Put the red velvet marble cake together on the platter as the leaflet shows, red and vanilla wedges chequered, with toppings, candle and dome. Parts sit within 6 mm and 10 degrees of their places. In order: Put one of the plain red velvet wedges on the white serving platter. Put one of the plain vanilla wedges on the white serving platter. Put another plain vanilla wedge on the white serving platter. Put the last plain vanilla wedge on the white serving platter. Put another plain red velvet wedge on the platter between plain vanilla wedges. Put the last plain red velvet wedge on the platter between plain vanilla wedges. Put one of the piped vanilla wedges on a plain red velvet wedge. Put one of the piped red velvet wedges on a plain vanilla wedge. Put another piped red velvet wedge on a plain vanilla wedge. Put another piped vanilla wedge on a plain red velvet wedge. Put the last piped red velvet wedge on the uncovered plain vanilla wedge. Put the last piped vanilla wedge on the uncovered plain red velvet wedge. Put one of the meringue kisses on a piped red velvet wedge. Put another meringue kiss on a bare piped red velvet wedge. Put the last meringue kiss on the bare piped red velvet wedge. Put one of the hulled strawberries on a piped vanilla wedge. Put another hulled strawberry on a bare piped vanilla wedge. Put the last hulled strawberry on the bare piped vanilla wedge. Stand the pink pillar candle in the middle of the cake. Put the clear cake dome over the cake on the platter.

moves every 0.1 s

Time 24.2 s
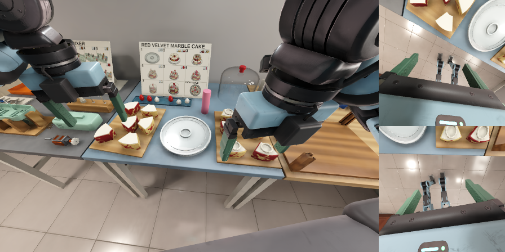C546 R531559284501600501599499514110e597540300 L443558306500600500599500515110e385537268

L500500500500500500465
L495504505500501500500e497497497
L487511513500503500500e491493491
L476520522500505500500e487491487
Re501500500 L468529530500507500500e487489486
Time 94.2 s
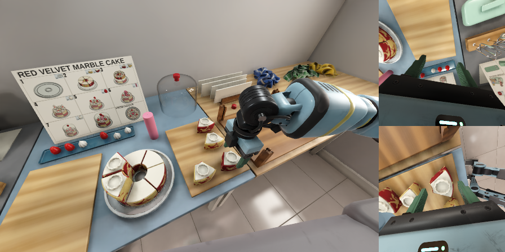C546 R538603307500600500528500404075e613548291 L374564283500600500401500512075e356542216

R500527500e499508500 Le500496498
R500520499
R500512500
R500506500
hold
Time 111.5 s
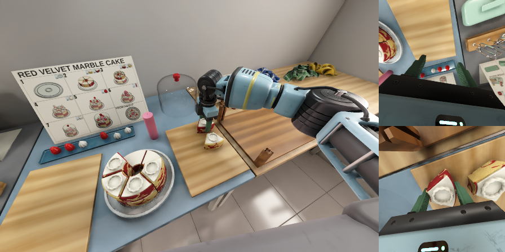C546 R518611353500600500532500405059e578551306 L374565283500600500401500512075e356541216

R498487498501498500493
R495475496501494500504
R487470488500484500500
R478471480500473500500
R471475474500465500500
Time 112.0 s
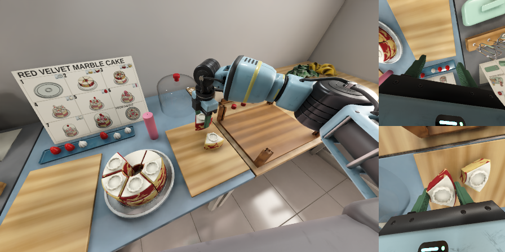C546 R513600348500600501553501415059e577546306 L374565283500600500401500512075e356541216

R467478471500460500500
R466481469500457500500
R466483469500457500500
R466485469500458500500
R465487468500457500500
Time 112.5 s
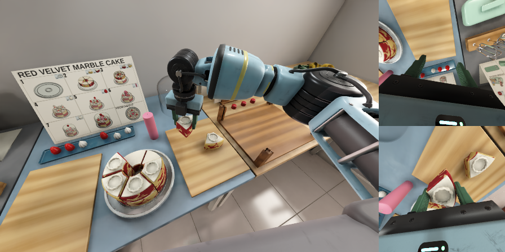C546 R494589332500600501597500478059e567541307 L374565283500600500401500512075e356541216

R465488469500457500500
R465489469500457500500
R466491469500458500500
R467494469500459500500
R471496473500463500500
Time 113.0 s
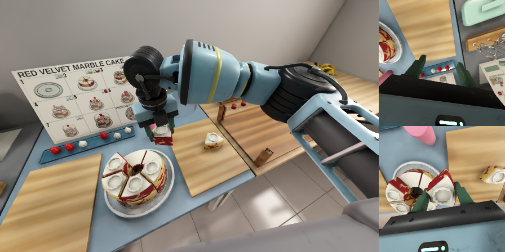C546 R476584315500600501584500554059e551539306 L374565283500600500401500512075e356541216

R475496477499469500500
R483498485499479500500
R491499492500488500500e493497498
R497500497e498496499 Le500500500
hold
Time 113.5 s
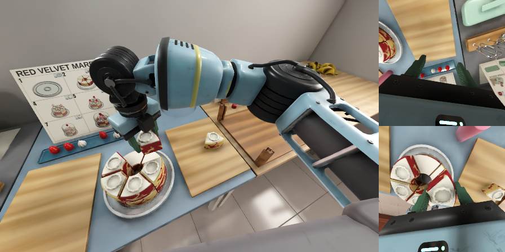C546 R468583308501600500560500580059e543537304 L374564283500600500401500512075e356541216

R500499500500500501500
hold
hold
hold
R500506498
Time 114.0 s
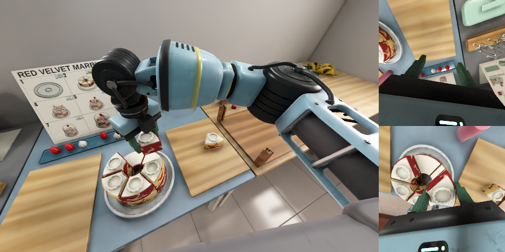C546 R468583308500600500560500580059e544537304 L374564283500600500401500512075e356541216

R500513497
R500522498
R500528499
R498529496
R496525495
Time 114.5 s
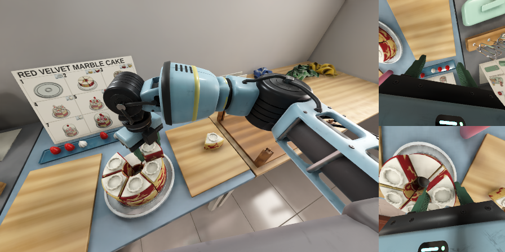C546 R467595306500600500560500580059e544544305 L374564283500600500401500512075e356541216

R497517496
R499510498
hold
R500503500
hold
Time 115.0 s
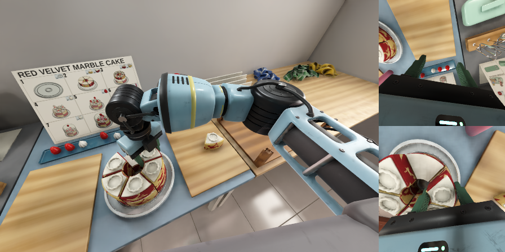C546 R466600306500600501560499580059e543546305 L374564283500600500401500512075e356541216

hold
hold
R500500500500500500500
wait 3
R500500500500500500516
hold
hold
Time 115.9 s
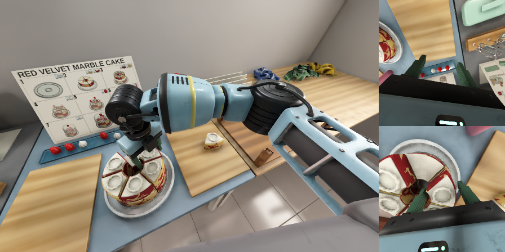C546 R466600305500600501560499580075e543546305 L374564283500600500401500512075e356541216

hold
R500495500
R501484500
R503474501500503500500
R508472504499509500500
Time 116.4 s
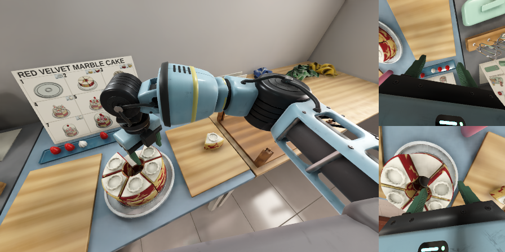C546 R467592306500600501563499578075e543543305 L374564283500600500401500512075e356541216

R515476507500517500500
R524487510500527500500
R532495514500535500500
R536501516499539500500
R537503516499541500500
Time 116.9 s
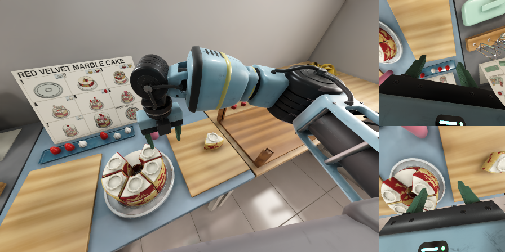C546 R483587312500600500595500530075e557540307 L374564283500600500401500512075e356541216

R537506516500542499500
R537507516500541499500
R537508516500541500500
R538509516500542500500e536502496
R537509516499542500500e532500495
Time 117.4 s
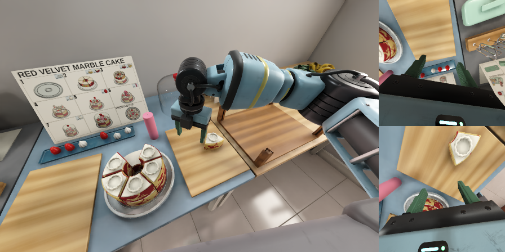C546 R503592321500600501588500453075e576542306 L374564283500600500401500512075e356541216

R537508516499541500500
R537509516500541499500
R535509516500539499500
R530507513500534500500
R524506510500526500500
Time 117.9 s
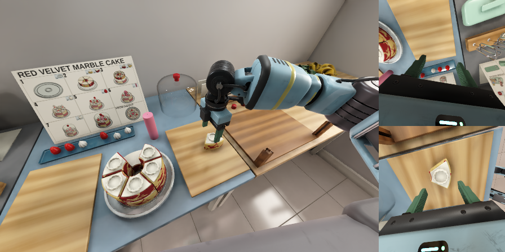C546 R522596328500600500537500407075e592544302 L374564283500600500401500512075e356541216

R515504506500516500500
R508502504500509500500
hold
hold
hold
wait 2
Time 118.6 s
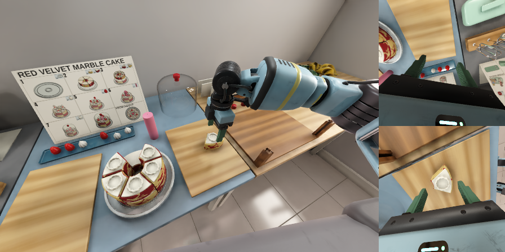C546 R525597330500600500526500403075e595544301 L374564283500600500401500512075e356541216

R500511500
R501523500
R501530500
R500528500
R500521500
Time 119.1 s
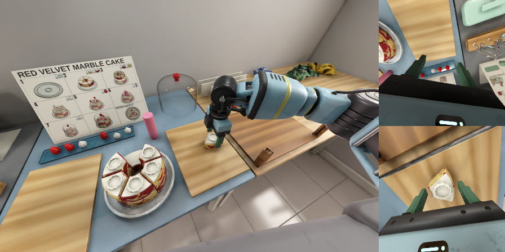C546 R525608330500600500526500403075e595550301 L374564283500600500401500512075e356541216

R500513500
R500506500
hold
R500500500
hold
R500500500500500500479
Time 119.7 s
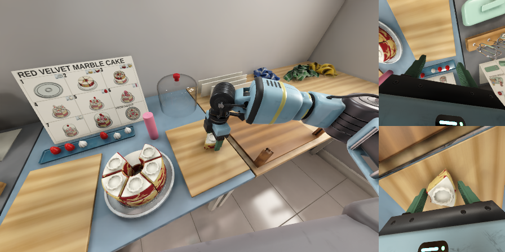C546 R525611330500600500526500403075e595552301 L374564283500600500401500512075e356541216

hold
hold
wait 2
R500500500500500500492
Re500510499
Re499515499
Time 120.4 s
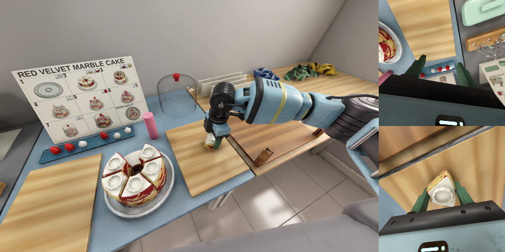C546 R525611330500600500526500403060e595553300 L374564283500600500401500512075e356541216

R499494499500501500500
R497481499500504500500
R490471498500511500500
R480472494500522500500
R472476492500533499500e476488509
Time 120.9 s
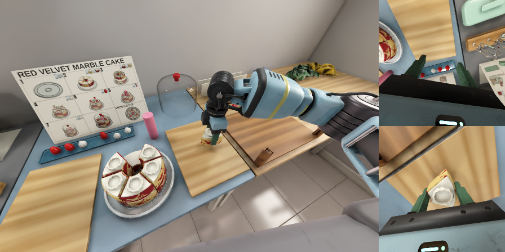C546 R520601329500600501508501400059e592551302 L374564283500600500401500512075e356541216

R465480490499541499500e470488510
R462483489499544500500
R462485489500544500500
R461483489500544500500
R461484489500545500500
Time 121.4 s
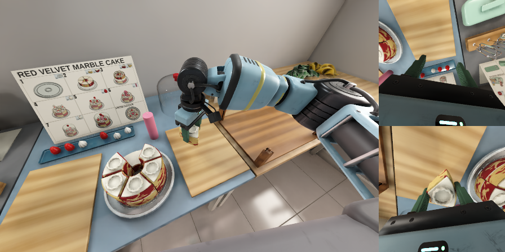C546 R500591323500600500434500425059e574546306 L374564283500600500401500512075e356541216

R461485489500545500500
R461485489500545500500
R462486489500546500500
R462489489500545500500
R462493489500545500500
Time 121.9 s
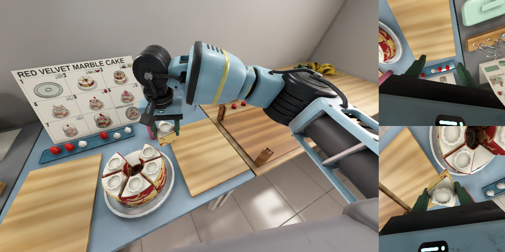C546 R479584317500600500400500501059e554541306 L374564283500600500401500512075e356541216

R462497488500545500500
R462499489500545500500
R461500489500545500500
R464500490500543500500
R468500490500538500500
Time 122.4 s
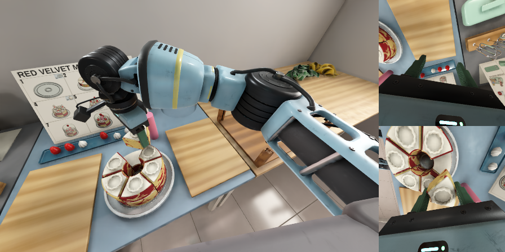C546 R459583312500600500434500575059e533539301 L374564283500600500401500512075e356541216

R474500492500530500500
R483500495500519500500
R492500498500510500500
hold
hold
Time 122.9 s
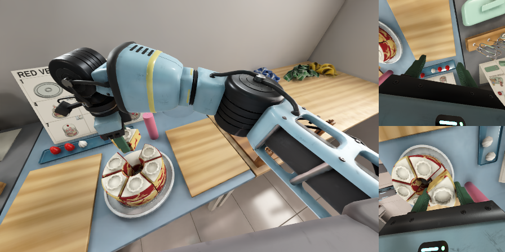C546 R450583309501600500461500592060e525539297 L374564283500600500401500512075e356541216

hold
hold
hold
R501506500
R503513499
R503522498
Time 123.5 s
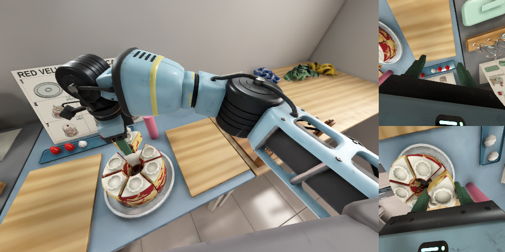C546 R451587309500600500461500592060e526540298 L374564283500600500401500512075e356541216

R502527498
R501527496
R502524494
R502516496
R501509499
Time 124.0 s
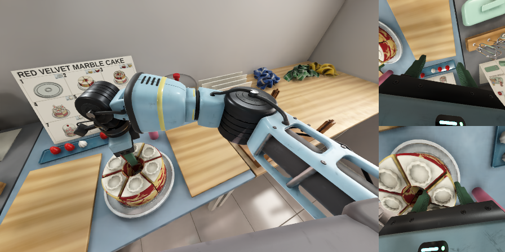C546 R452599307500600500461500592060e528547299 L374564283500600500401500512075e356541216

R500504500
hold
hold
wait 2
R500501500500500500515 L500500500500500500469
hold
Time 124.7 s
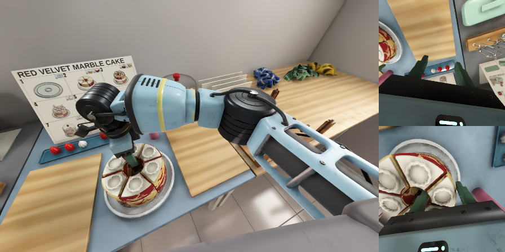C546 R452600307501600501461500592066e528548299 L374564283500600500401500512066e356541216

hold
hold
hold
hold
R500492500 L501503505500496500500
R501479500 L502508512500488500500
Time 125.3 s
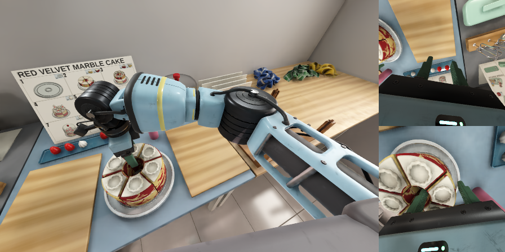C546 R452597307500600500461500592074e528547299 L375565285500600500400500508044e356541216

R506468503 L504514522500479500500
R515462507 L506521531500470500500
R529464513 L508527538500463500500
R544472520499500501500 L508529540500461500500
R554479524 L508532540500460500500e509506529
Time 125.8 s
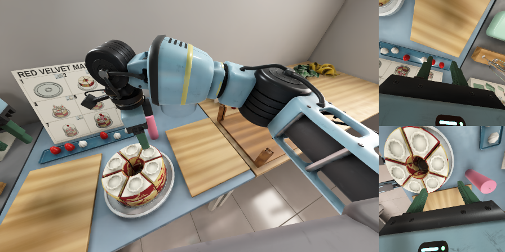C546 R467580314499600500461500592074e539538303 L378578303500600499414500448044e359544230

R557482525500500500500e554488510 L508534541501460500500
R557482524e553480506 L508535541501460500500
R557482525e550482502 L508537540500460500500
R557483525e548492499 L507537536500464500500
R557480525e547488495 L506529532501470500500
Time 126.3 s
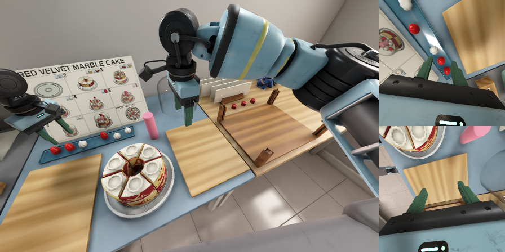C546 R495571326499600500461499592074e568531306 L382596322500600499464500407044e367549247

R554485523e542484492 L504524522500478500500
R547485520e533487492 L502514513501486501500
R535489515e524496494 L501507506501493501500
R522493509e514497496 L500502503
R511498505
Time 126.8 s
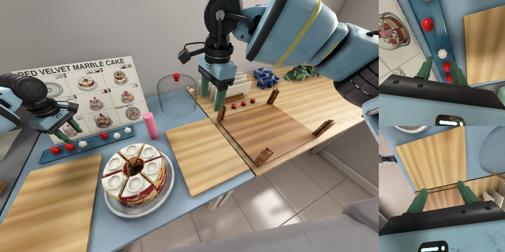C546 R518564335499600500461500592074e584527302 L383603329500600500487500401044e370552253

R504499502
hold
hold
hold
hold
L503509499
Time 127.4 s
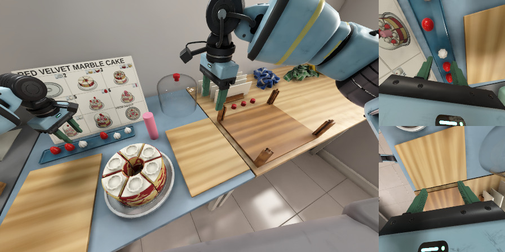C546 R518564335500600500461500592074e585526302 L383604329500600500487500401044e371552253

L505518498
L504523498
L502522499
L501518500
L500511501
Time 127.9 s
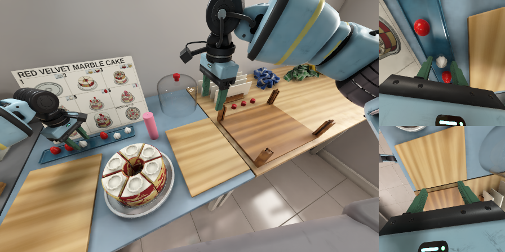C546 R518564335500600500461500592074e585526302 L385614328500600500487500401044e371557253

L500505500
hold
L500500500
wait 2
L500500500500500499477
hold
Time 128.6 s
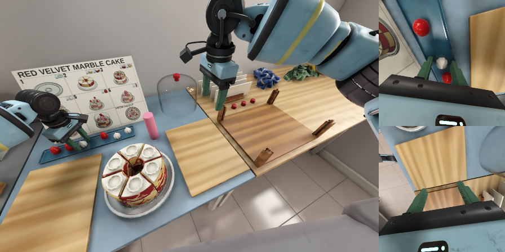C546 R518564335500600500461500592074e585526302 L384615328500600500487500401043e371557253

hold
hold
L500498500
L502489498500500500494
L506477496
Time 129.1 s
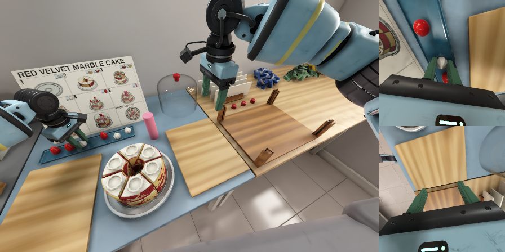C546 R518564335500600500461500592074e585526302 L385613328500600500487500401026e371557252

L516467490
L527464484
L537465479e496487496
L542470475e497488497
L544473473499500500500e499489500
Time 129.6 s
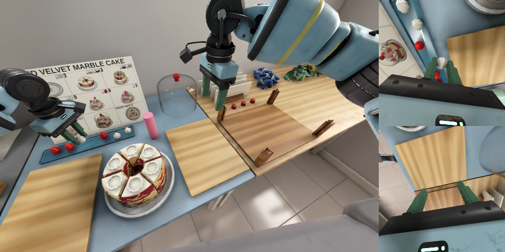C546 R518564335500600500461500592074e585527302 L398597321500600501487501401026e368551250

L546475473
L547477473
L548479472
L549481472
L548483473e513489517
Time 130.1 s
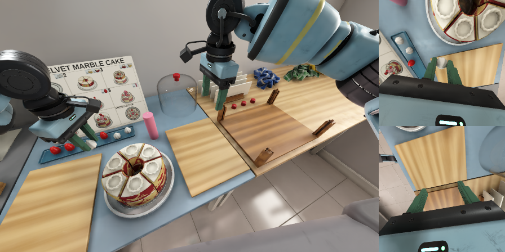C546 R518564335500600500461500592074e585526302 L426583304500600501487501401026e371546254

L542487476499500500500e513483516
L534491481e512484514
L523495486e509491510
L513496492
L506498497
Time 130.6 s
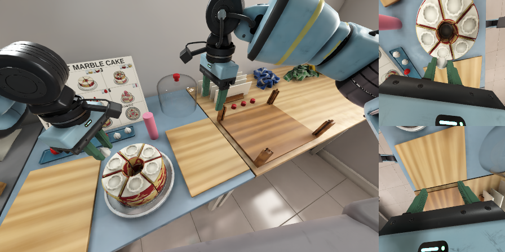C546 R518564335500600500461500592074e585527302 L441578295500600500487500401026e375541260

hold
hold
hold
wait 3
L500512499
L500523499
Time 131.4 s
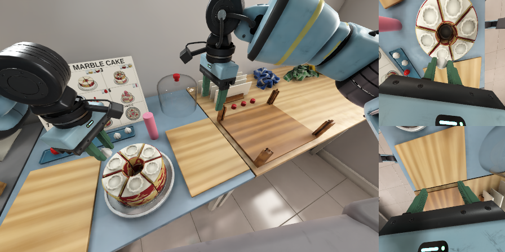C546 R518564335500600500461500592074e585527302 L442580295500600500487500401026e376542260

L500527499
L500525499
L500519500
L500510500
L500504500
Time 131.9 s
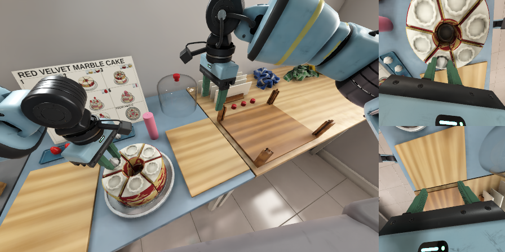C546 R518564335500600500461500592074e585527302 L442591295500600500487500401026e375547259

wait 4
L500500500
hold
hold
hold
L500500500500500500518
hold
hold
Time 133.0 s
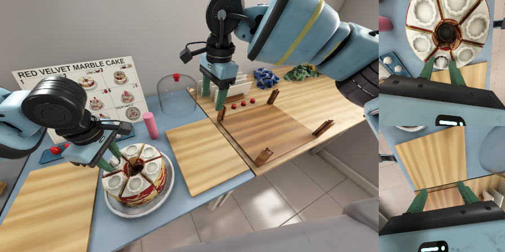C546 R518564335500600500461500592074e585527302 L442591295500600500487500401043e375547259

hold
L500495501500499500500
L501482501500498500500
L504474505500494500500
L509477512500485500500
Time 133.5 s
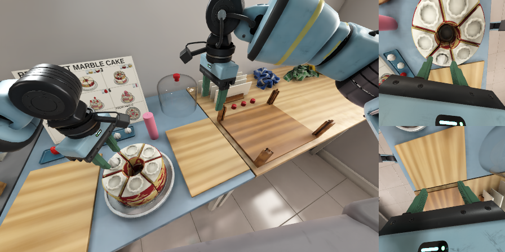C546 R518564335500600500461500592074e585527302 L443585296500600500492500400044e376545260

L515488518499476500500
L518502523499470500500
L517511522500471500500
L513512516500479500500e512502511
L507509508500489500500
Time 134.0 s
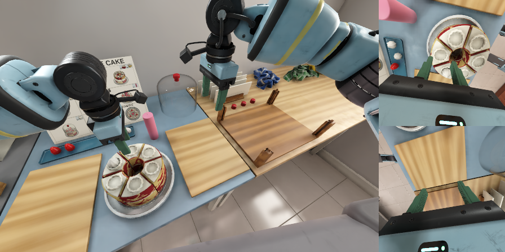C546 R518564335500600500461500592074e585527302 L451585306500600499537499407044e385544269

L502504503501495500500
hold
L500500500
hold
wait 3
L500500500500500500531
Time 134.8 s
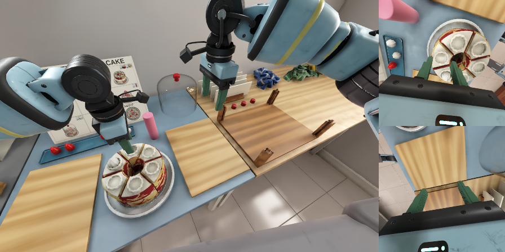C546 R518564335500600500461500592074e585526302 L451586307500600500541500409044e385544270

hold
hold
hold
hold
hold
L500504500500501500500
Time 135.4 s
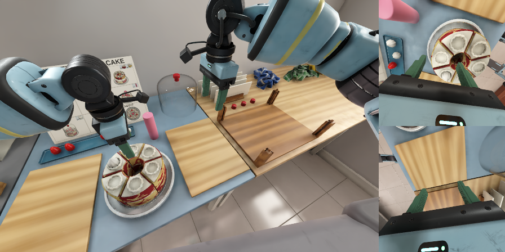C546 R518564335500600500461500592074e585526302 L451586307500600500542500409075e385544270

L501514501
L501523501500502500500
L500527501
L500526500
L500520500
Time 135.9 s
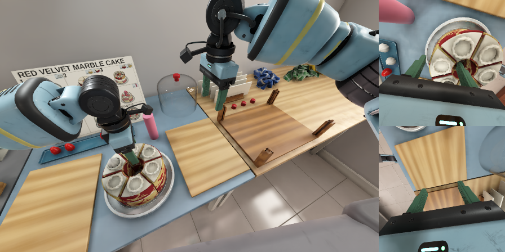C546 R518564335500600500461500592074e585527302 L452598307500600500539500408075e385550269

L500512500
L500506500
hold
hold
L500499500500500500479
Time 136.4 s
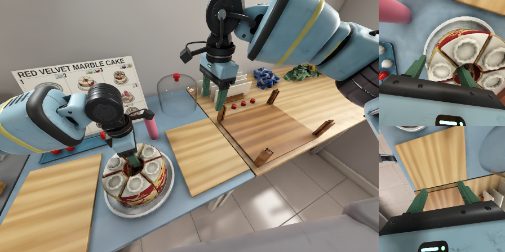C546 R518564335500600500461500592074e585526302 L452601307500600500539500408075e385552269

hold
hold
hold
hold
L500499500
L500497500500500500490
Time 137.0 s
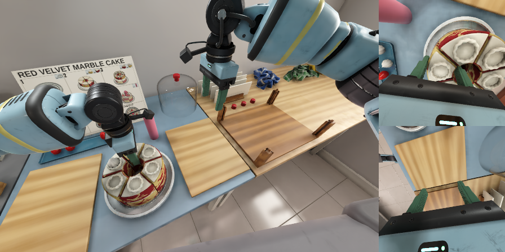C546 R518564335500600500461500592074e585526302 L452601307500600500539500408061e385552269

hold
hold
hold
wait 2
L500502498500501500500
L499504496500503500500
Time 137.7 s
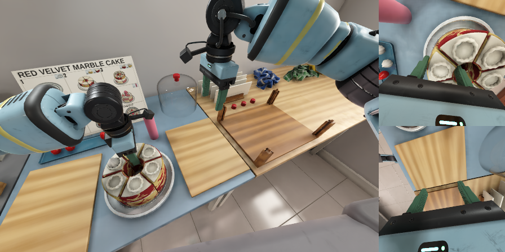C546 R518564335500600500461500592074e585526302 L452600307500600500539500408060e385551269

L499503497
hold
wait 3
L499502499500500500515
hold
hold
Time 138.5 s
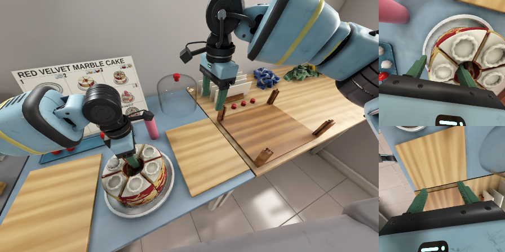C546 R518564335500600500461500592074e585527302 L452601306501600500537500407075e384552268

hold
L500492500
L500479501500500501500e501486502
L498469506e504481504
L494467511e502482502
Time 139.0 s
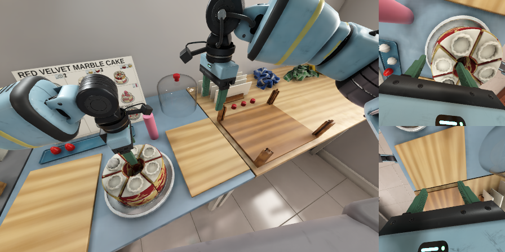C546 R518564335500600500461500592074e585527302 L451594307500600500537500407075e385547269

L486474522e501487501
L477487537e502493502
L472501547e506499505
L470513550e509504507
L470522549e511509508
